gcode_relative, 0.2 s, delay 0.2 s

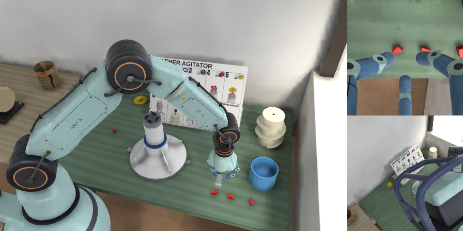R 241 -465 94, -1 1 -100, -51 -86 -1, 34, tips 0 -25 146, 22 13 147, -22 12 146. Base. Camera -355 -545 976, 67 27 -69, 31 -95 -7

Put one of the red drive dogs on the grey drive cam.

G91 G1 X-3.4 Y-11.9 Z-10.2 A0.0 B0.3 C-1.7 S34.2
